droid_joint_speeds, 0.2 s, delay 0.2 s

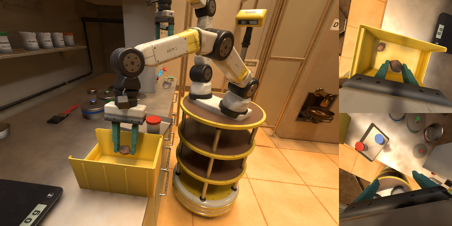R joints -3 -10 4 97 -9 95 10, 395 -186 1286, -1 0 -100, -6 -100 0, 110. L joints -5 52 -5 52 -12 68 52, 800 170 1002, 14 9 -99, 72 -69 4, 42. Camera 948 549 1332, -58 -68 -45, -78 63 5

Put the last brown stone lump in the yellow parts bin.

[0.00, 0.00, 0.00, 0.00, 0.00, 0.00, 0.00, 0.00, 0.03, 0.15, -0.01, 0.01, 0.00, -0.17, 0.00, 0.70]
